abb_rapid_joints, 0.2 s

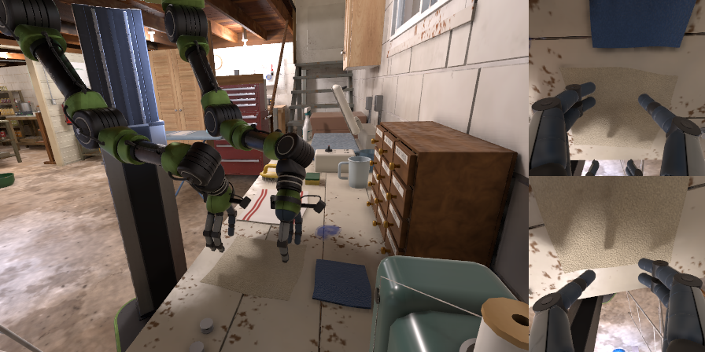R joints -29 31 54 39 -92 79, 534 105 900, 0 -1 -100, 62 -79 1, 60, tips 0 -39 145, 12 38 147, -12 38 147. L joints 5 27 60 35 -68 115, 667 220 900, 0 1 -100, 62 -78 -1, 60, tips 0 39 145, 12 -38 147, -12 -38 147. Torso joints 754. Camera 1137 -127 1278, -81 49 -31, 53 85 -5
T_ROB_R: MoveAbsJ [-28.8,31.0,53.8,38.8,-91.9,79.4], vmax, fine, tool0;
T_ROB_R: g_MoveTo 59.6;
T_ROB_R: Set_thumb [0.0,-39.1,145.4];
T_ROB_R: Set_index [11.5,37.6,146.6];
T_ROB_R: Set_middle [-11.5,37.6,146.6];
T_ROB_L: MoveAbsJ [5.5,27.0,60.4,35.2,-67.5,114.7], vmax, fine, tool0;
T_ROB_L: g_MoveTo 59.7;
T_ROB_L: Set_thumb [0.0,39.2,145.5];
T_ROB_L: Set_index [11.5,-37.6,146.8];
T_ROB_L: Set_middle [-11.5,-37.6,146.8];
Set_torso [754.0];

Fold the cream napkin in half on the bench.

T_ROB_R: MoveAbsJ [-28.8,31.2,53.3,38.8,-91.6,79.1], vmax, fine, tool0;
T_ROB_R: g_MoveTo 59.7;
T_ROB_R: Set_thumb [0.0,-38.6,145.3];
T_ROB_R: Set_index [11.5,38.0,146.6];
T_ROB_R: Set_middle [-11.5,38.0,146.6];
T_ROB_L: MoveAbsJ [5.4,27.1,60.0,35.3,-67.3,114.5], vmax, fine, tool0;
T_ROB_L: g_MoveTo 59.9;
T_ROB_L: Set_thumb [0.0,39.5,145.5];
T_ROB_L: Set_index [11.5,-38.0,146.8];
T_ROB_L: Set_middle [-11.5,-38.0,146.8];
